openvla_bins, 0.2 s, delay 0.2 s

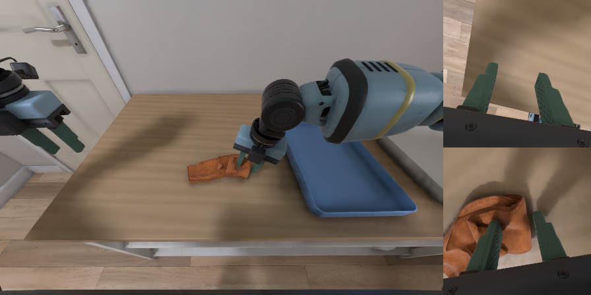R 75 51 429, -16 61 78, 93 36 -10, 37. L -353 -1 332, 0 66 75, 100 -7 5, 45. Base. Head 0 49. Camera 1139, 0 -66 -75

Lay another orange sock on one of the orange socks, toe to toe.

128 128 128 128 128 128 86 128 128 128 128 128 128 104 128 128 128 128 128
